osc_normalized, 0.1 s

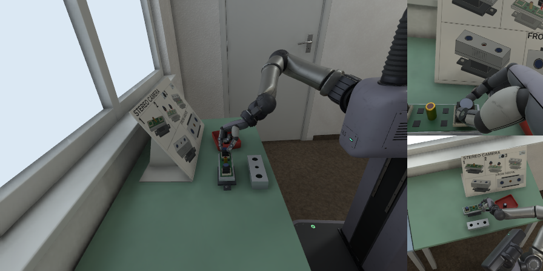R 508 9 84, 26 60 -76, 92 -39 1, 6, tips 14 26 104, 13 50 106, 6 38 53, -8 37 47. Base. Camera 484 576 458, 14 -86 -49, -99 -11 -10

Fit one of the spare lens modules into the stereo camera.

[-0.003, -0.002, -0.012, 0.000, 0.000, 0.000, 1.00, 0.000, 0.000, 0.000, 0.000, 0.000, 0.000, 0.000, 0.000, 0.000, 0.000, 0.000, 0.000, 0.000, 0.000, 0.000]
